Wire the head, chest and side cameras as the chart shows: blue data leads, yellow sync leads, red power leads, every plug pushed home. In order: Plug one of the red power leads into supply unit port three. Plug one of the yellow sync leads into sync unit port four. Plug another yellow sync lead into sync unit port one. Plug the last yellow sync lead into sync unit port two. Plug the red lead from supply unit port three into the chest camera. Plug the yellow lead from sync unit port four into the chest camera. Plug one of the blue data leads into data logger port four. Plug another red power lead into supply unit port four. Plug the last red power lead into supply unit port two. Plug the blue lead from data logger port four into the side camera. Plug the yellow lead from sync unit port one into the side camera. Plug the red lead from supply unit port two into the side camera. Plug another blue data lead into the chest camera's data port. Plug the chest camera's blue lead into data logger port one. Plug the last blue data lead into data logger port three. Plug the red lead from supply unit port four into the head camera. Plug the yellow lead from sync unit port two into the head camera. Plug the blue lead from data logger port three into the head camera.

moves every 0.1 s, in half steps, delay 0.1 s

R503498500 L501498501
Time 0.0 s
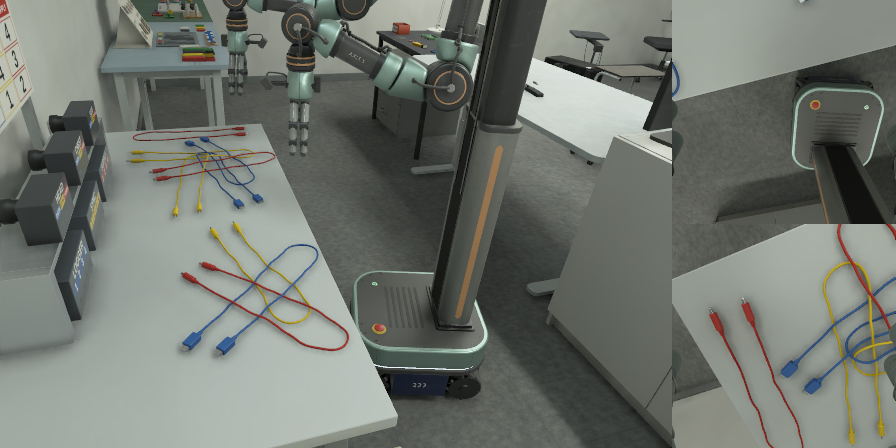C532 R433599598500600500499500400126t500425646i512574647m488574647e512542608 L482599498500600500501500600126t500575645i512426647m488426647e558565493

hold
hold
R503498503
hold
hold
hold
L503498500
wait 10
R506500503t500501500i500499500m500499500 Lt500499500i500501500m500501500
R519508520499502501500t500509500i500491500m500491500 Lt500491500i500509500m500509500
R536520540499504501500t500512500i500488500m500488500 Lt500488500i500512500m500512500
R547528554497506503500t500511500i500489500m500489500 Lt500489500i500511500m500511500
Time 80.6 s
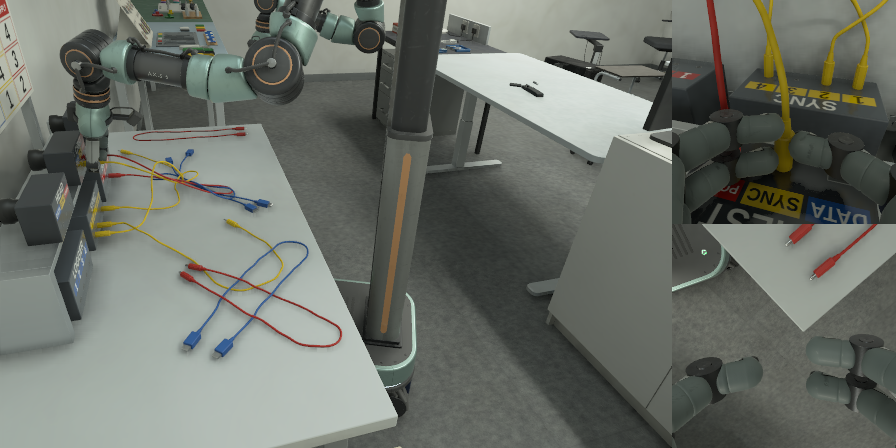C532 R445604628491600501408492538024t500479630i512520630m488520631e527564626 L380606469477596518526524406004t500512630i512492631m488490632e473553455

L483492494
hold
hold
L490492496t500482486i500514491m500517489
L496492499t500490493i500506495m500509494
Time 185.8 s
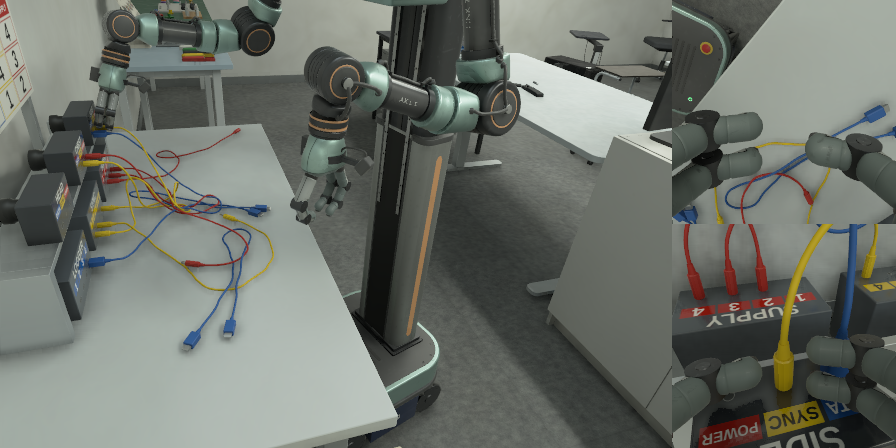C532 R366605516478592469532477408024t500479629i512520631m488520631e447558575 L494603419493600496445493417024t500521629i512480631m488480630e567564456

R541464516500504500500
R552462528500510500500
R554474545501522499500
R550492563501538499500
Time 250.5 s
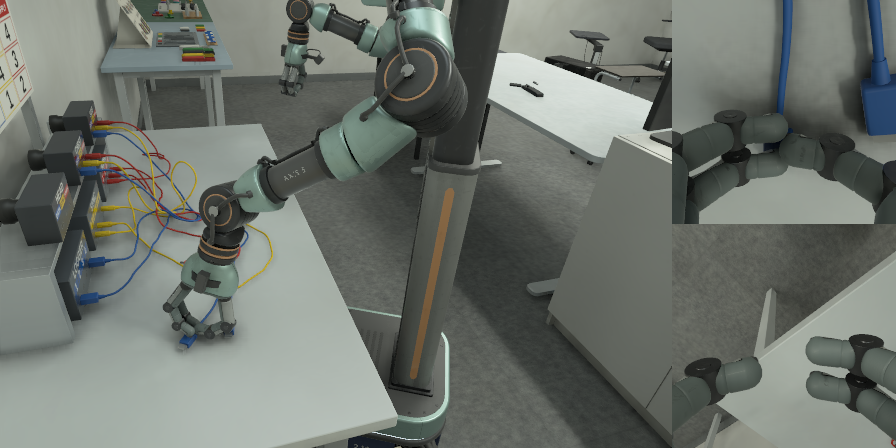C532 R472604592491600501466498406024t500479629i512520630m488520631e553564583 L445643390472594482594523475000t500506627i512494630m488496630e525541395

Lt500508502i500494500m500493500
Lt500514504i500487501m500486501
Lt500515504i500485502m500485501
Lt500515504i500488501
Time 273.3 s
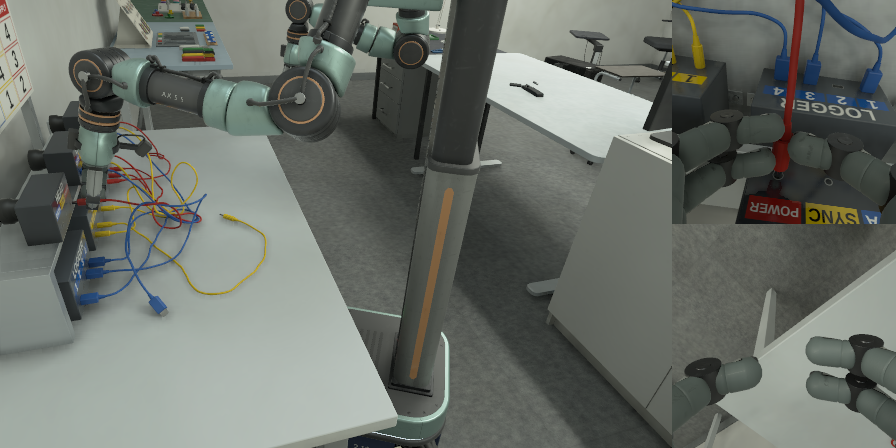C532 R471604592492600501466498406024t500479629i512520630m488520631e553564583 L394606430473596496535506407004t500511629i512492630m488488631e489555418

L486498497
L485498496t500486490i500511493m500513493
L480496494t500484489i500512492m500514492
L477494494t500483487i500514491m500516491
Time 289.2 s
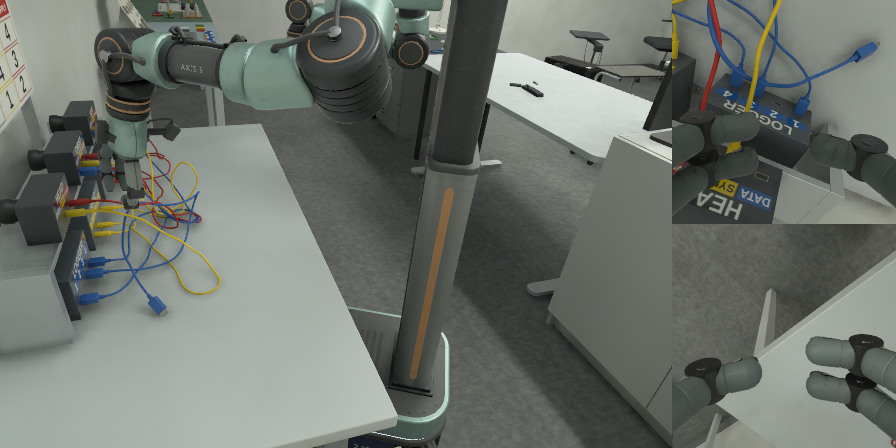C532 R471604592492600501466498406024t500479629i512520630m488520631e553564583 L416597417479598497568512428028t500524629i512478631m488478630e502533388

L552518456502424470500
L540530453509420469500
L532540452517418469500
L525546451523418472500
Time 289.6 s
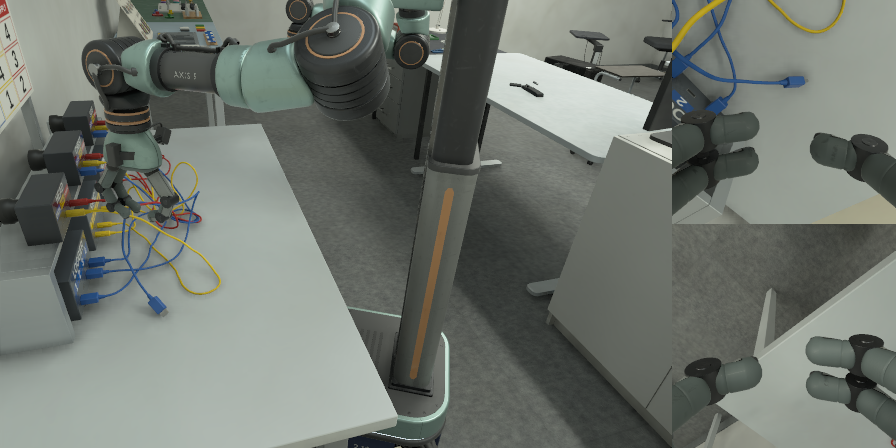C532 R471604592492600501466498406024t500479629i512520630m488520631e553564583 L426603407504600498597496476028t500524629i512478631m488478630e500533388

L521548452529420475500
L513550459530426482500
L509554469530428488500
L502558482528432492500
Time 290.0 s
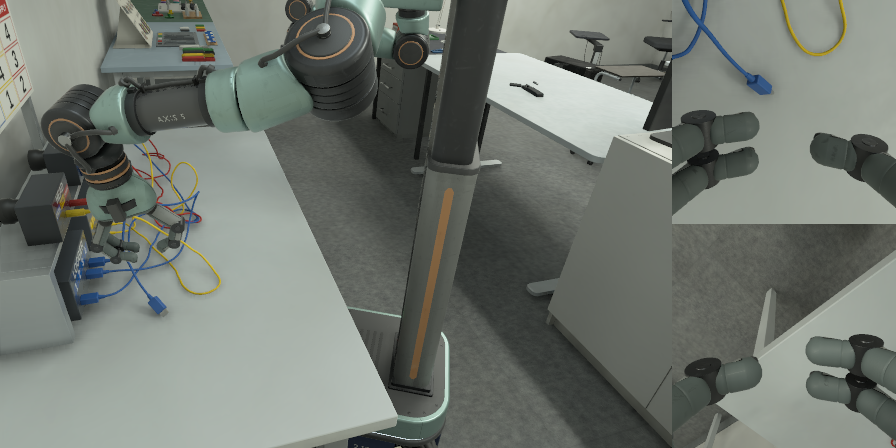C532 R471604592492600501466498406024t500479629i512520630m488520631e553564583 L429614399513596525594480528028t500524629i512478631m488478630e498534390

L494560491528438495500
L490558498525446498500
L489554503521452502500
L490544504514462503500
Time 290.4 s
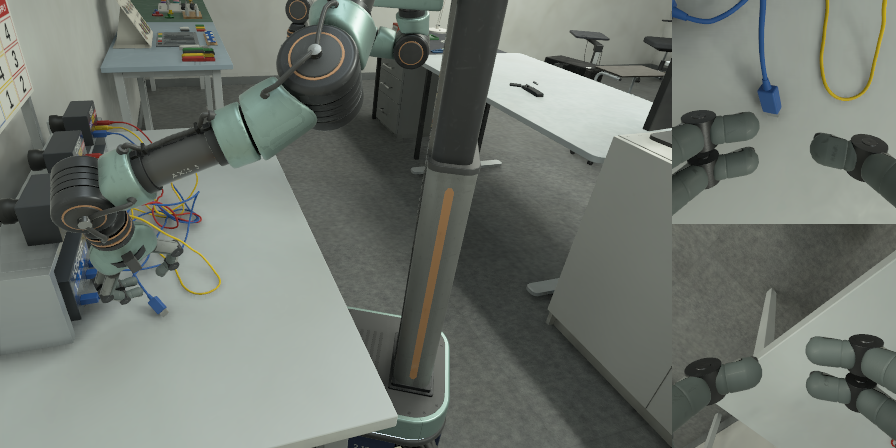C532 R471604592492600501466498406024t500479629i512520630m488520631e553564583 L426627399501589546575469558028t500524629i512478631m488478630e494540396

L494530503510474502500
L499512501504490501500
hold
hold
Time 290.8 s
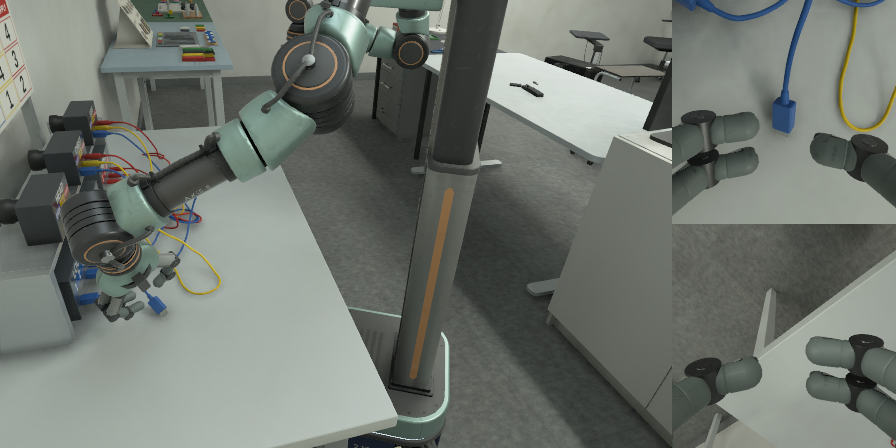C532 R471604592492600501466498406024t500479629i512520630m488520631e553564583 L425631399495587550568467565028t500524629i512478631m488478630e493542398

hold
L501514510497498500500t500498500i500501500m500501500
L498530518
L495536524497498500500
L494532523497498500500
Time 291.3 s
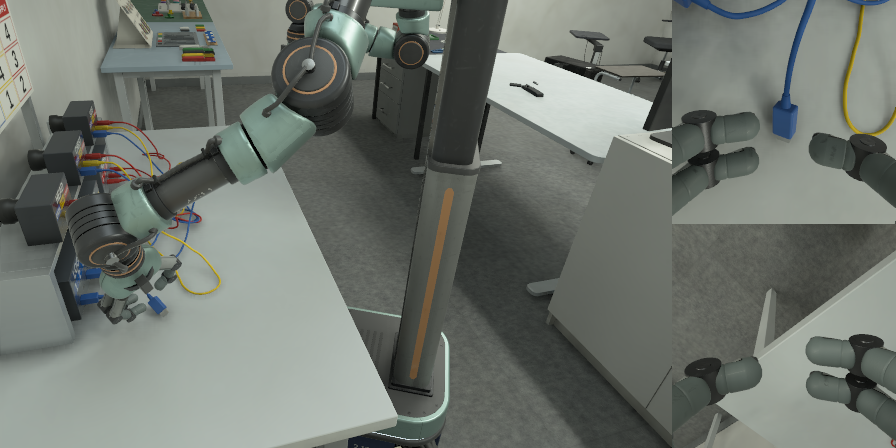C532 R471604592492600501466498406024t500479629i512520630m488520631e553564583 L425635401494587549568468566026t500522629i512479631m488479630e491545402

L495528521
L500522517
L501512510
hold
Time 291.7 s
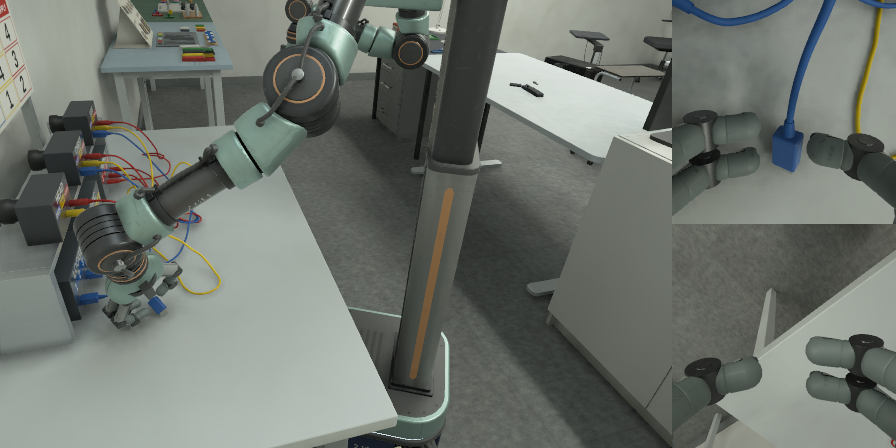C532 R471604592492600501466498406024t500479629i512520630m488520631e553564583 L424641405494588548567468567026t500522629i512479631m488479630e488547406

hold
hold
Lt500496500i500505500m500505500
hold
Li500505500
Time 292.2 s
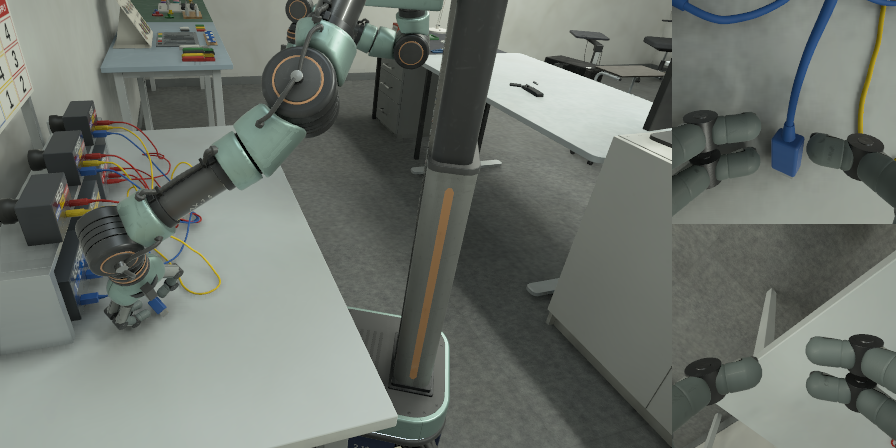C532 R471604592492600501466498406024t500479629i512520630m488520631e553564583 L424641405494588548567468567022t500520629i512481631m488481630e488547406

Lt500497500i500505500m500505500
Lt500497500i500505500m500505500
Lt500497500i500505500m500505500
Lt500501500i500505500m500500501
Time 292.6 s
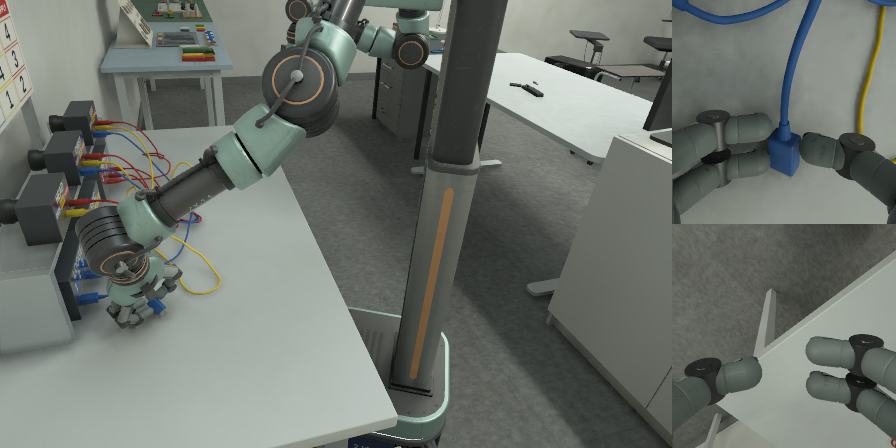C532 R471604592492600501466498406024t500479629i512520630m488520631e553564583 L424641405494588548567468567014t500517630i512487631m488486631e488547406

Li500505500
Li500505500m500499500
Li500505500
Lt500496499i500502499m500503499
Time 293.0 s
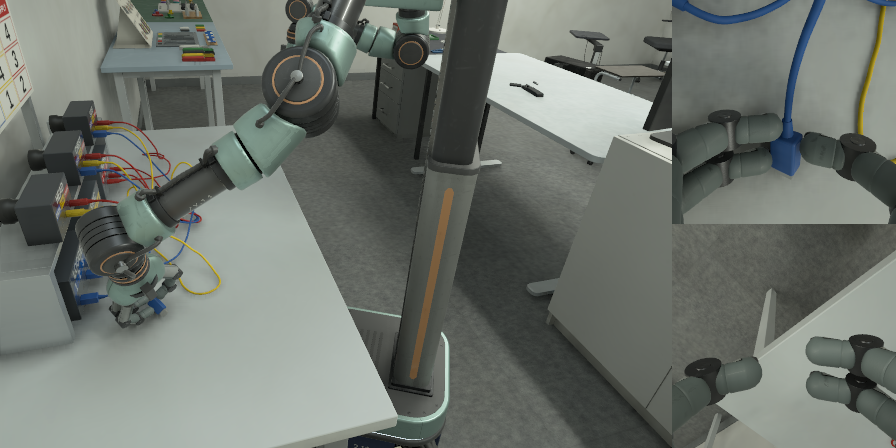C532 R471604592492600501466498406024t500479629i512520630m488520631e553564583 L424641405494588548567468567012t500518630i512493631m488485631e488547406

Lt500491496i500504497m500507497
Lt500489495i500505496m500509496
Lt500489494i500507495m500509496
Lt500487493i500509494m500510495
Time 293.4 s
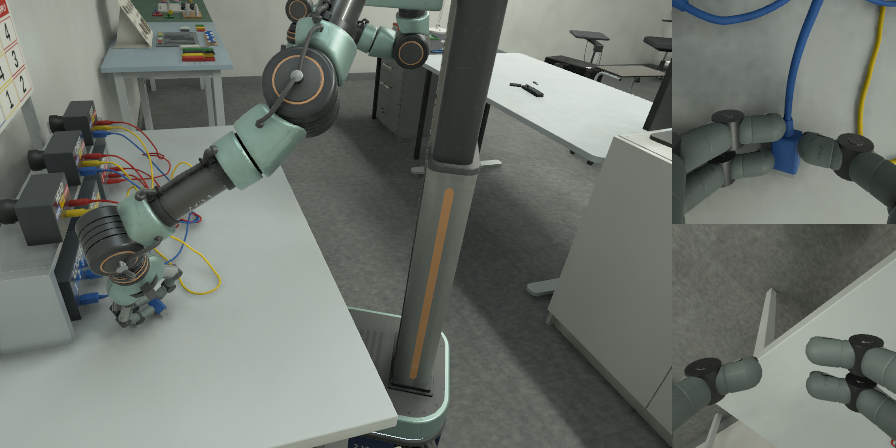C532 R471604592492600501466498406024t500479629i512520630m488520631e553564583 L424641405494588548567468567010t500516630i512492631m488487631e488547406

Lt500486491i500511493m500512494
hold
L503490500
L506476497497502500500m500511494
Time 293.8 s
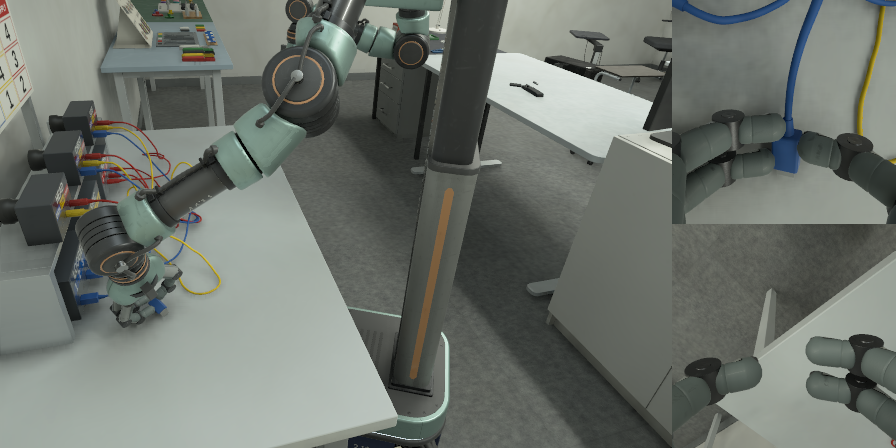C532 R471604592492600501466498406024t500479629i512520630m488520631e553564583 L424641405494588548567468567009t500516630i512493631m488488630e489547405

L511462495494510500500
L517450489490518501500
L520444492484530501500
L523442498480540503500
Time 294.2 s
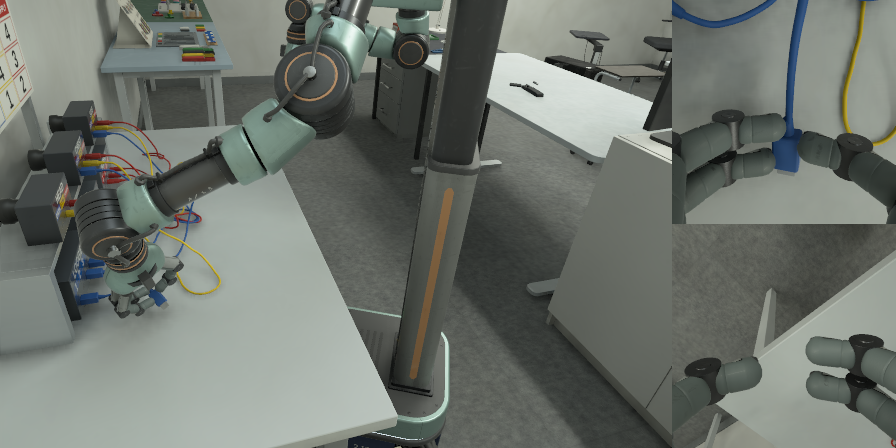C532 R471604592492600501466498406024t500479629i512520630m488520631e553564583 L426633403498590543573472563009t500516630i512493631m488488630e496543398

L523444503479548504500
L523446506479552507500
L521450510479554510500
L520450512479560512500
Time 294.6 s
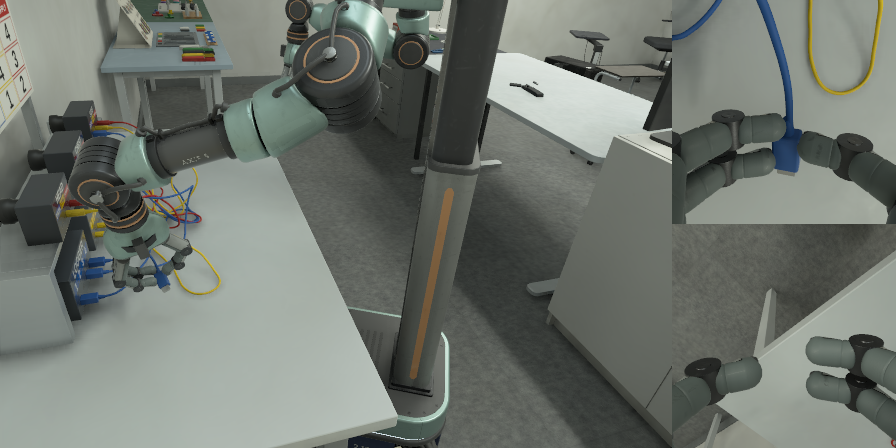C532 R471604592492600501466498406024t500479629i512520630m488520631e553564583 L430622403506596527592484537009t500516630i512493631m488488630e502536391

L514454514479562515500
L505456517480564517500
L500458520483566520500
L494460520486566522500
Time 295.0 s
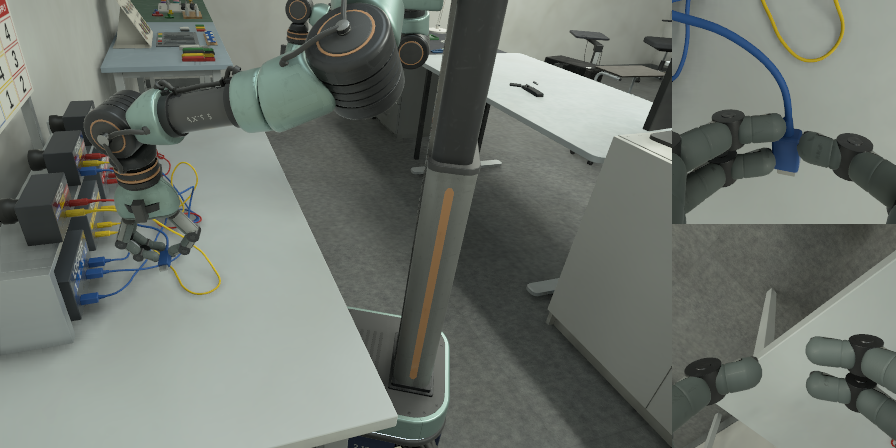C532 R471604592492600501466498406024t500479629i512520630m488520631e553564583 L432613406503600509600498493009t500516630i512493631m488488630e505529385

L488464520490566524500t500485490m500511494
L480464519495566524500t500483488i500512492m500513493
L474470519498562524500t500481487i500514491m500514492
L471476519500560523500t500483488i500512492m500513493
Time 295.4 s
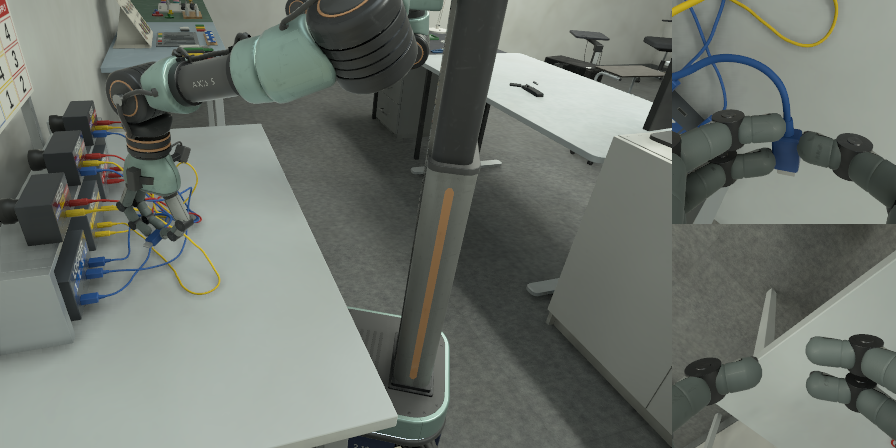C532 R471604592492600501466498406024t500479629i512520630m488520631e553564583 L427605410486599505581514443009t500516630i512493631m488488630e505519380

L470482518501556518500t500486490i500510493m500511494
L469488516503548514500
L469494514504540513500
L470500509504534510500
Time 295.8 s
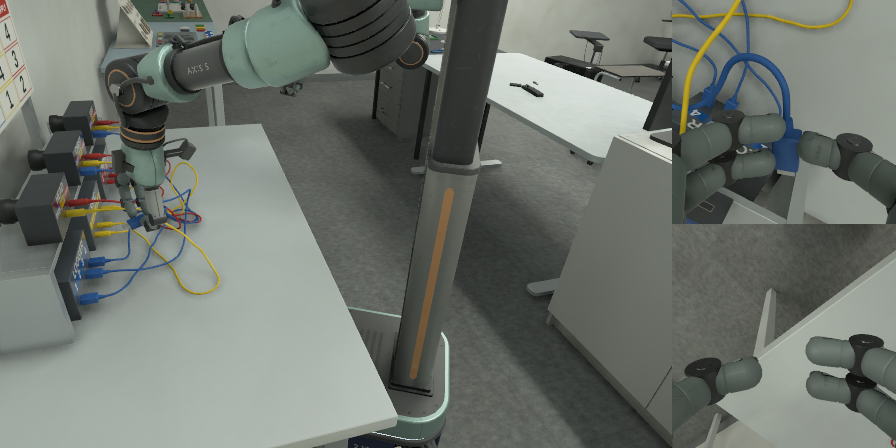C532 R471604592492600501466498406024t500479629i512520630m488520631e553564583 L420603414478597513554523419009t500516630i512493631m488488630e504519380

L466502508503532509500
L464504509504530507500
L463504508503528506500
L462504504503526506500
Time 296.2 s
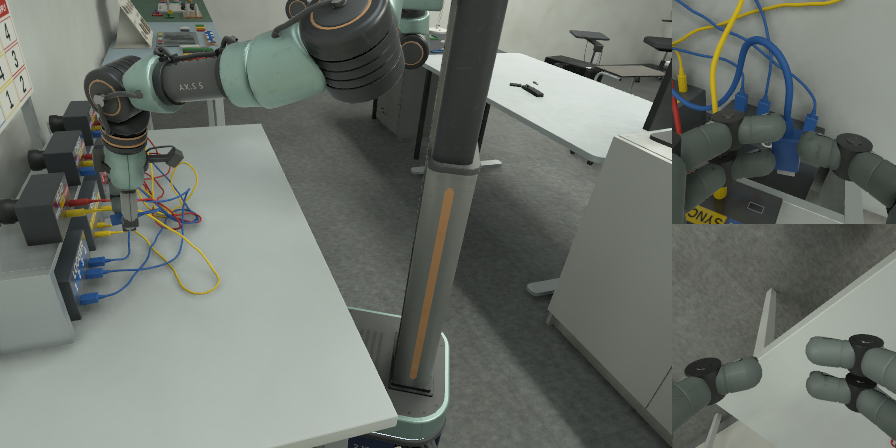C532 R471604592492600501466498406024t500479629i512520630m488520631e553564583 L414604415477595520536527411009t500516630i512493631m488488630e502530386

L459504501501520504500
L458506494500510503500
L459504492500504503500
L466502491
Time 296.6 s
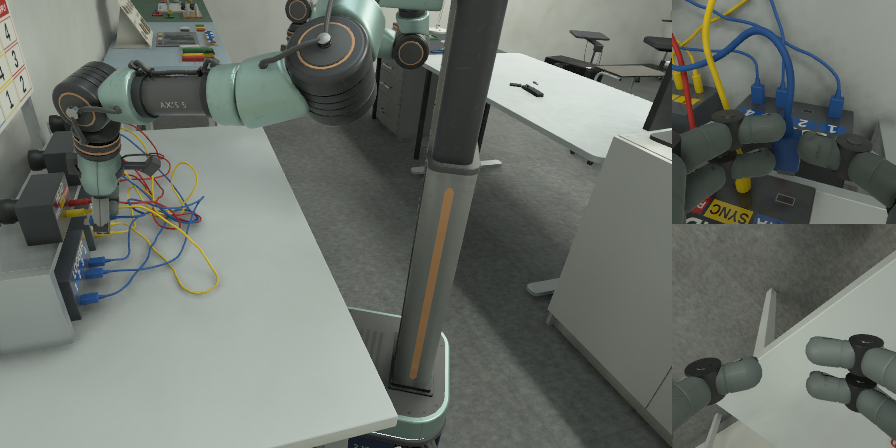C532 R471604592492600501466498406024t500479629i512520630m488520631e553564583 L405605415478595523525529407009t500516630i512493631m488488630e496538393

L477500494
hold
hold
hold
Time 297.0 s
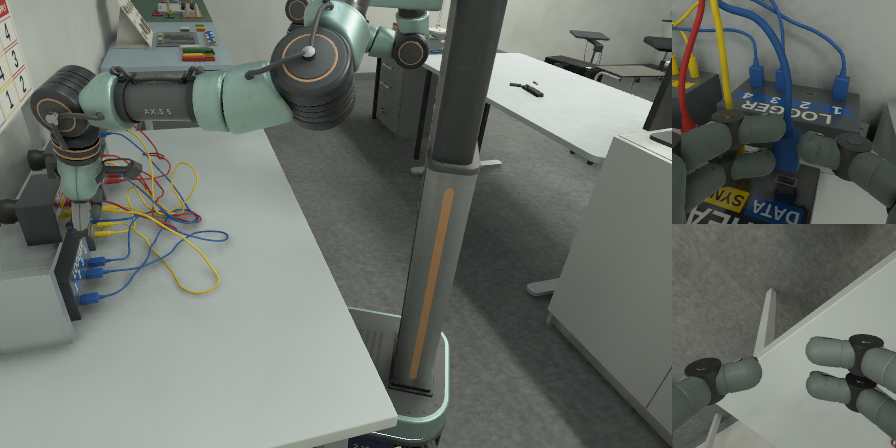C532 R471604592492600501466498406024t500479629i512520630m488520631e553564583 L400606414477594524524529407009t500516630i512493631m488488630e493540396

L503496500500500500500
hold
L501496501497500500500
L501496501494500500500
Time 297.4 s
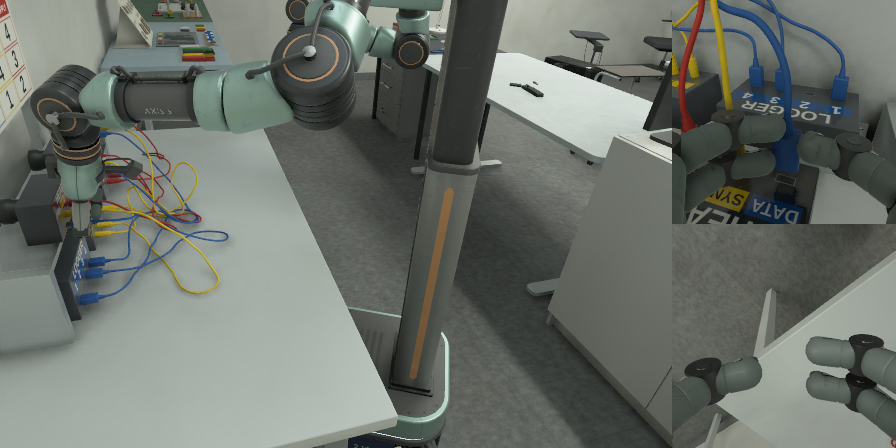C532 R471604592492600501466498406024t500479629i512520630m488520631e553564583 L400606413477595523524528407009t500516630i512493631m488488630e493540396

L501496501494500500500
L503496500494500500500
L503496500492500500500
L503496500492498500500
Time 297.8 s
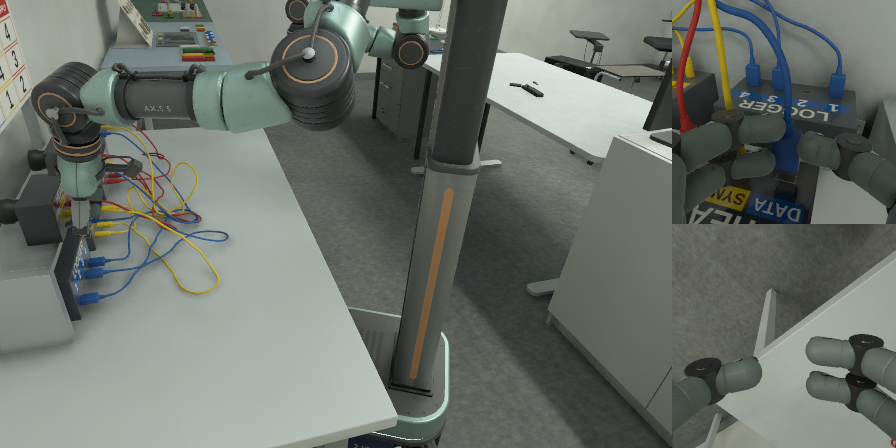C532 R471604592492600501466498406024t500479629i512520630m488520631e553564583 L400605413478595519524525406009t500516630i512493631m488488630e493540396

L501494501494498500500
L501496501494500500500
hold
hold
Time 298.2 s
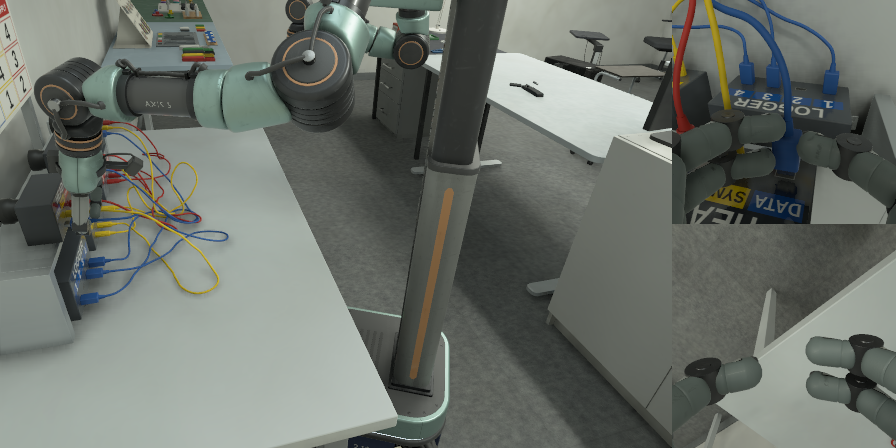C532 R471604592492600501466498406024t500479629i512520630m488520631e553564583 L400605413478596515525520405009t500516630i512493631m488488630e493541397

hold
L501500501499500501500
L500502503499500504500
hold
L503498503499500501500
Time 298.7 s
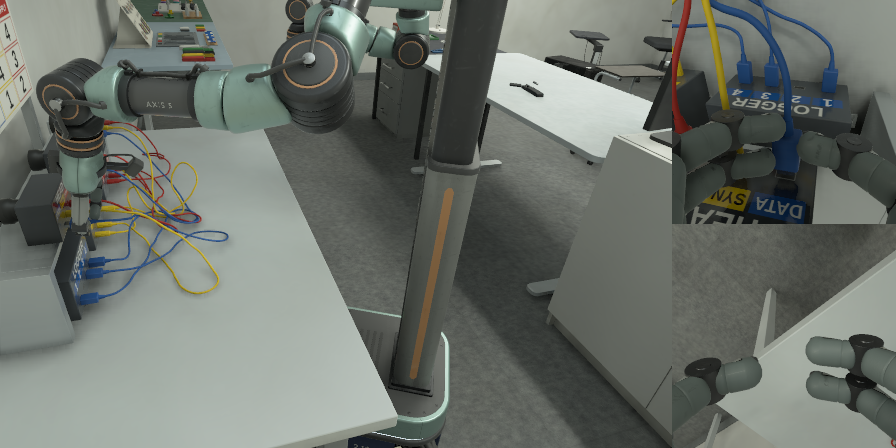C532 R471604592492600501466498406024t500479629i512520630m488520631e553564583 L400606413476596514524520405009t500516630i512493631m488488630e493541397

hold
hold
L499498499
L493496498501500499500
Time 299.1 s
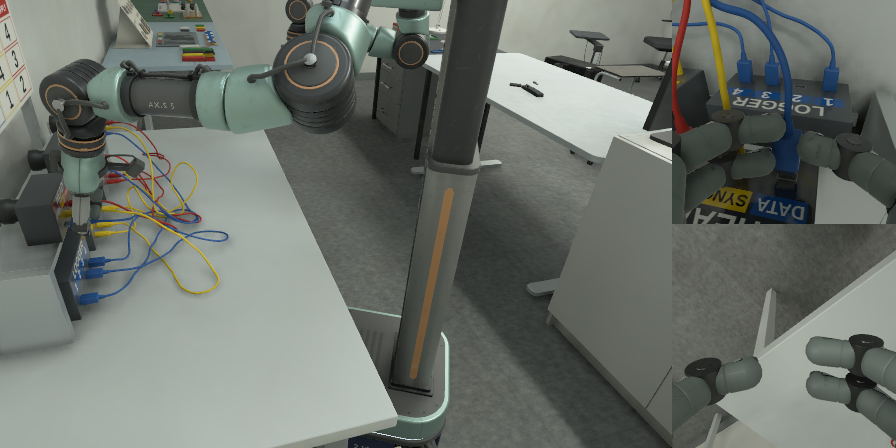C532 R471604592492600501466498406024t500479629i512520630m488520631e553564583 L400606413476596513524519405009t500516630i512493631m488488630e493542398

L492496497
L492496497
L489496497t500485489i500511494
L485496496t500483487i500512492m500513493
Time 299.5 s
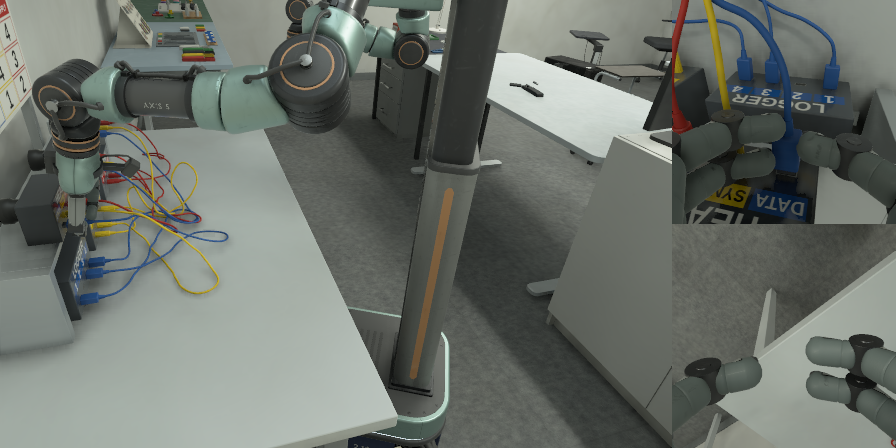C532 R472604592492600501466498406024t500479629i512520630m488520631e553564583 L398606413477596514524520405009t500516630i512492631m488488630e491542399

L482494495t500481486i500514492m500514492
L482494495t500481485i500514491m500515492
L483496497m500515491
hold
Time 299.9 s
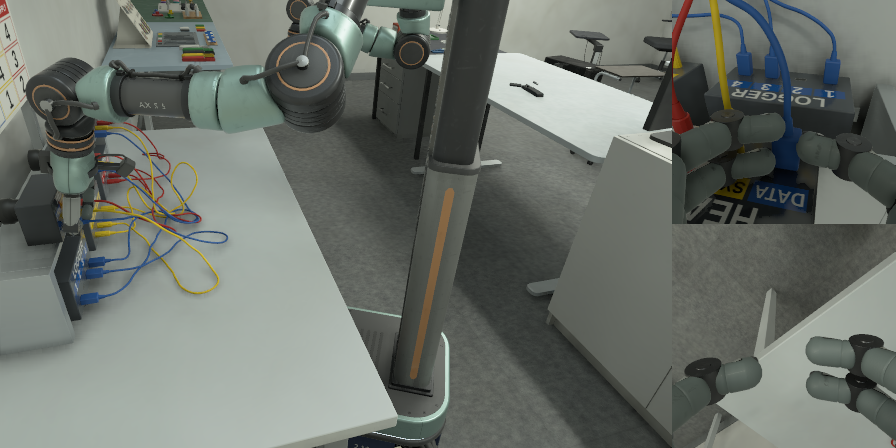C532 R472604592491600501466498406024t500479629i512520630m488520631e553564583 L397606413478596514525520405009t500516630i512492631m488488631e489543400

hold
hold
L494496500t500485490i500511493m500512493
L499494501t500495497i500504498m500504498
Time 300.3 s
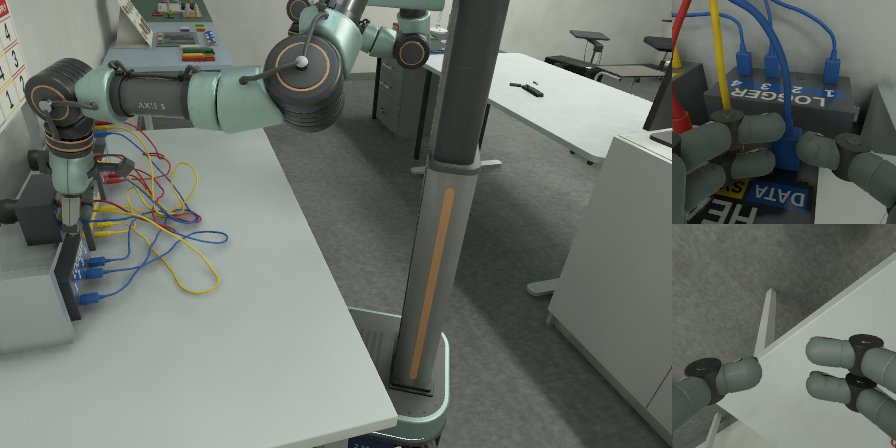C532 R472604592491600501466498406024t500479629i512520630m488520631e553564583 L397606413477596514524520405009t500516630i512492631m488488631e490543400

L500494503t500501500i500499500m500499500
Lt500502500i500498500m500498500
Lt500504500i500496500m500496500
Lt500504499i500494500m500495500
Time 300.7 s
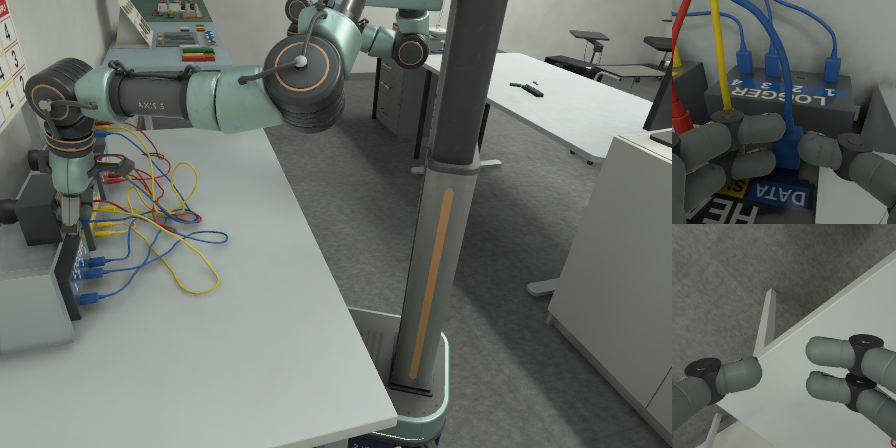C532 R471604592492600501466499406024t500479629i512520630m488520631e553564583 L397605413477596514524520405011t500518630i512492631m488487631e490542400

Lt500507500i500486500m500494500
Lt500503499i500489500
Lt500501500i500493500
Lt500498500i500498500
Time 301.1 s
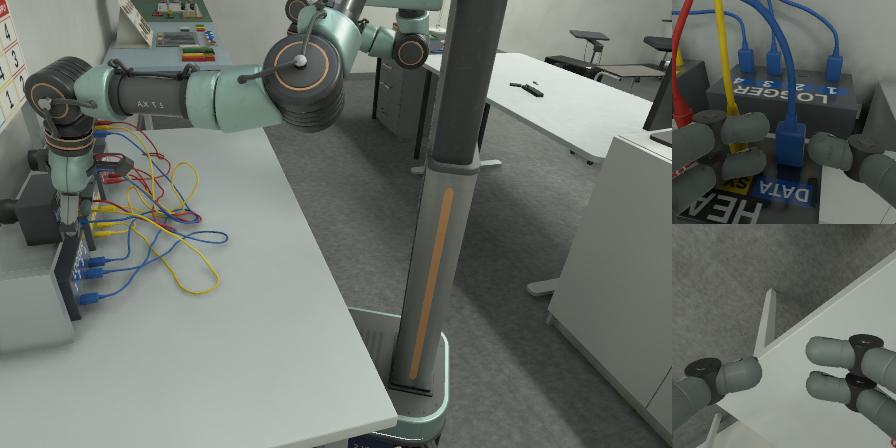C532 R471604592492600501466498406024t500479629i512520630m488520631e553564583 L396605413477596514524520405025t500523630i512480631m488481631e490542400

L507494502
L518482505t500499500
L534470512
L552462525500502500500
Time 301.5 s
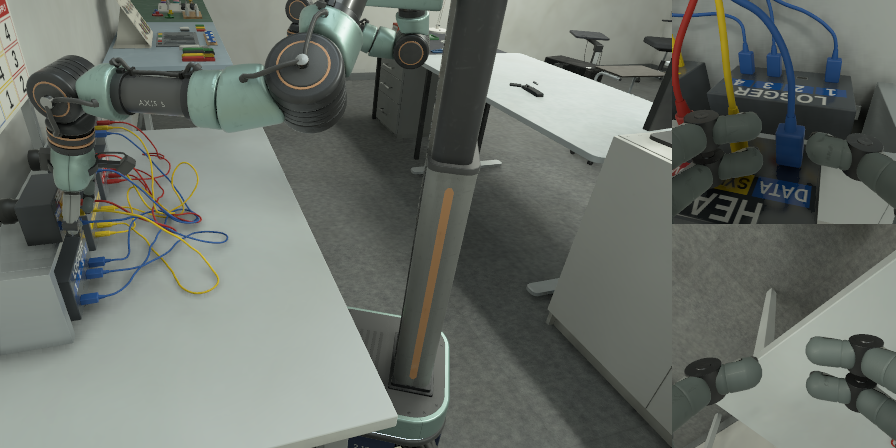C532 R471604592492600501466498406024t500479629i512520630m488520631e553564583 L399603413477596514524520405024t500521630i512480631m488480631e493540396

L567464543497504497500
L581480569494508494500
L592498592492514491500
L592508603492516489500
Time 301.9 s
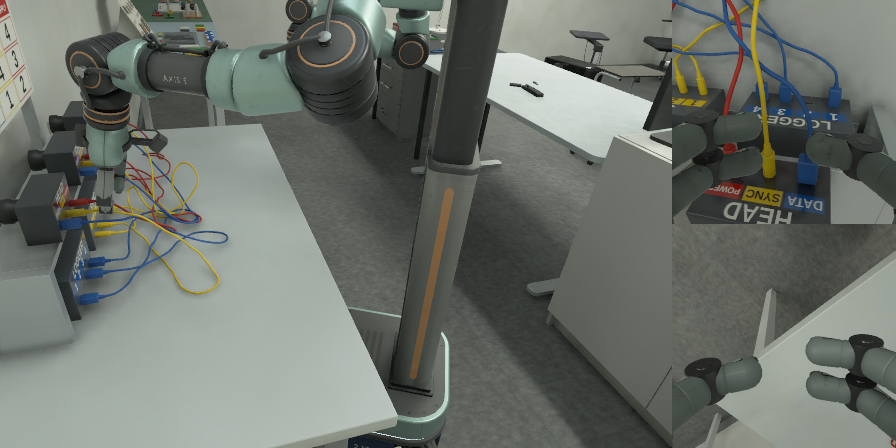C532 R471604592492600501466499406024t500479629i512520630m488520631e553564583 L416598427480597511519515403024t500521630i512480631m488480631e502537391

L586512606490514490500
L582512605490514490500
L572512594492512491500
L564510580493510493500
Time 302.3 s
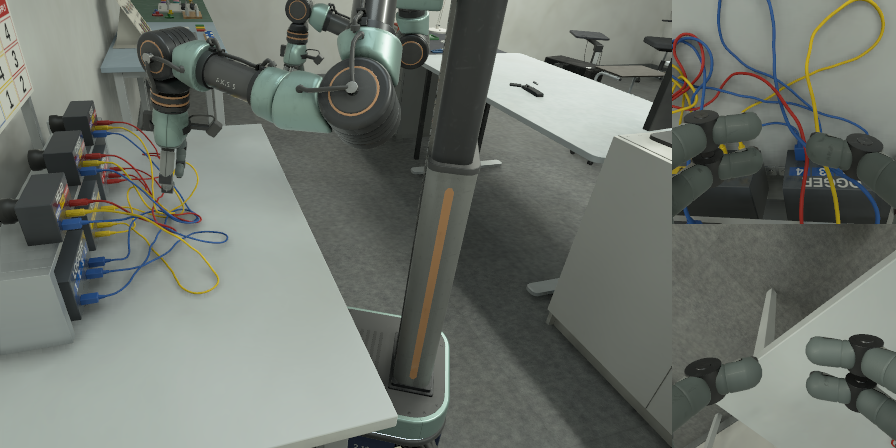C532 R471604592492600501466498406024t500479629i512520630m488520631e553564583 L431601446487599507511508401024t500521630i512480631m488480631e512555411

L556510566493510493500
L543508547494508494500
L531504532496504496500
L517502514
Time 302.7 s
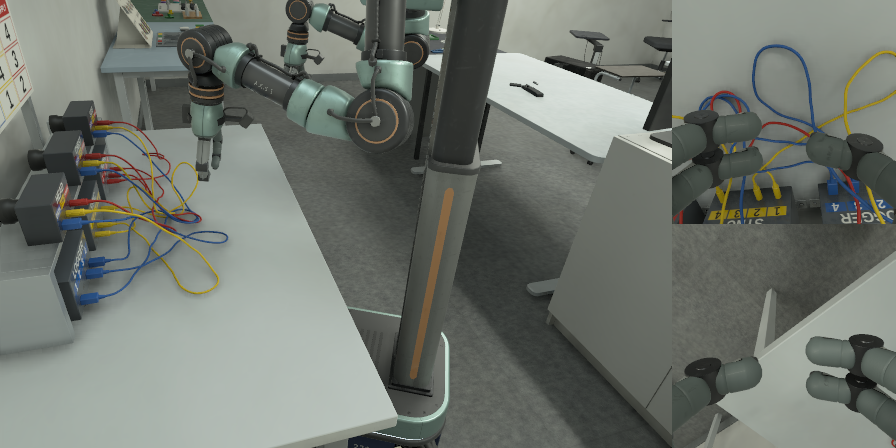C532 R471604592492600501466498406024t500479629i512520630m488520631e553564583 L441603458491600503505504400024t500521630i512480631m488480631e520564431

hold
hold
hold
L503498500
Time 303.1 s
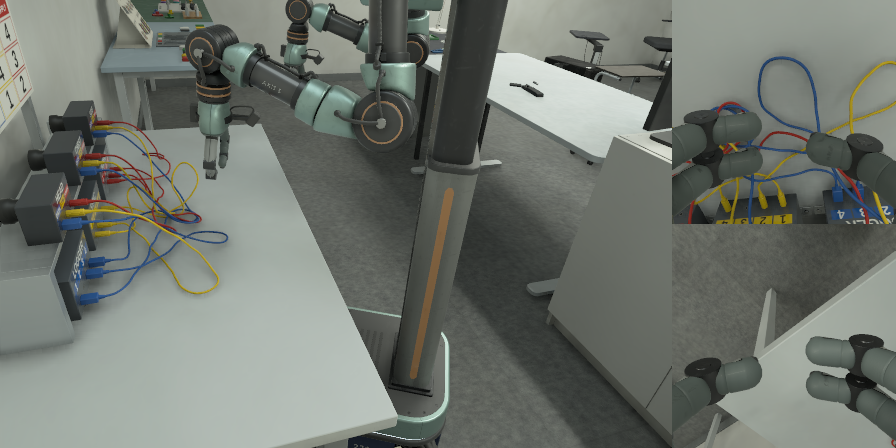C532 R471604592492600501466498406024t500479629i512520630m488520631e553564583 L442603459492600502505503400024t500521630i512480631m488480631e521564433

hold
hold
hold
hold
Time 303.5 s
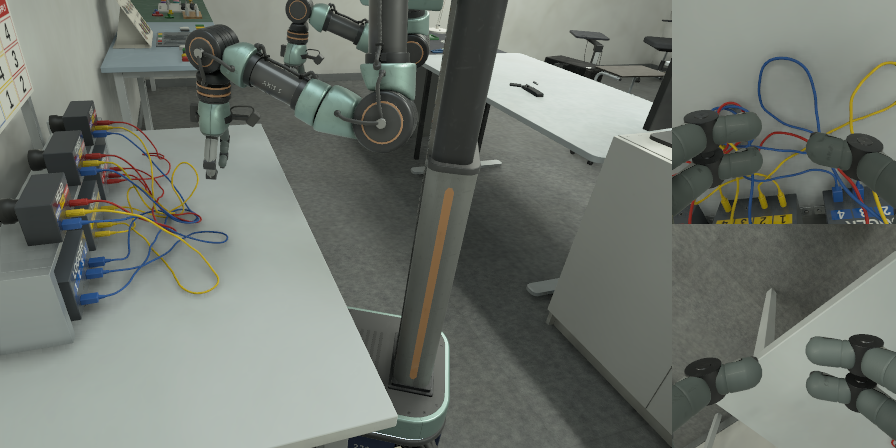C532 R471604592492600501466498406024t500479629i512520630m488520631e553564583 L443603459492600502505503400024t500521630i512480631m488480631e521564433

hold
hold
hold
hold
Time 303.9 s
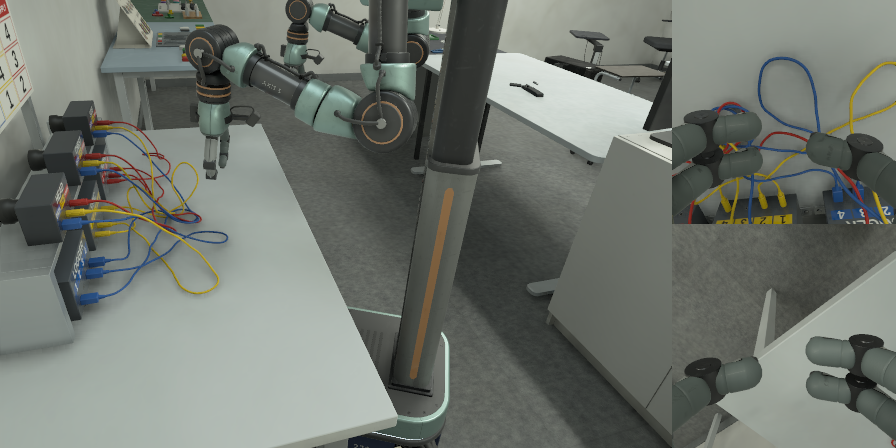C532 R471604592492600501466498406024t500479629i512520630m488520631e553564583 L443603459492600503505503400024t500521630i512480631m488480631e521564433

hold
hold
hold
hold
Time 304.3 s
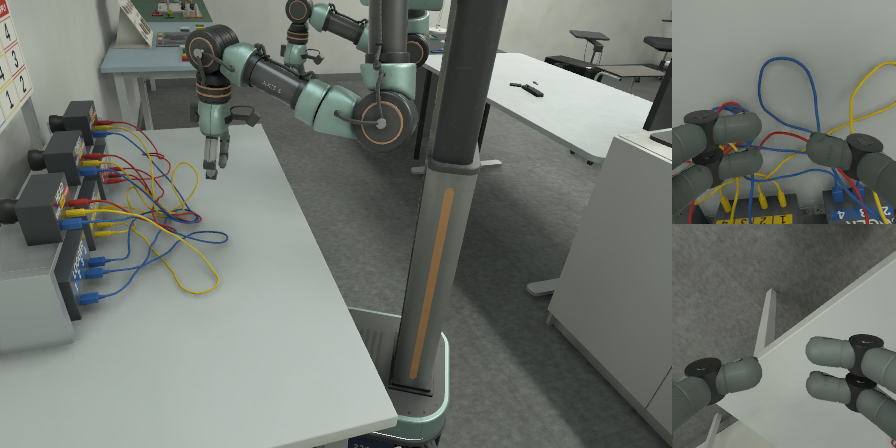C532 R471604592492600501466498406024t500479629i512520630m488520631e553564583 L443603459492600503505503400024t500521630i512480631m488480631e521564433

done
